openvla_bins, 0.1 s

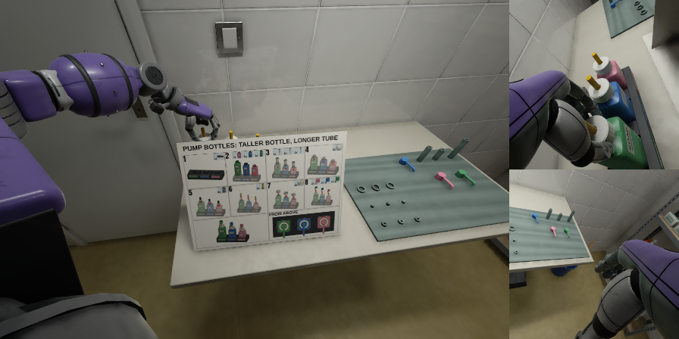R 542 124 89, 0 70 72, 60 -57 56, 96, tips 15 -12 123, 21 106 124, 4 106 125, -13 107 122. L -162 -104 649, -1 70 71, -91 30 -30, 33, tips 20 -23 124, 24 -71 125, 6 -71 125, -10 -42 57. Base. Head 37 46. Camera 559, 0 -70 -72

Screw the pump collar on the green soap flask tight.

128 128 128 128 128 128 255 128 128 128 128 128 128 128 128 128 128 128 128 128 128 128 128 139 137 48 126 128 128 128 128 128 128 128 128 128 128 128 128 128 128 128 128
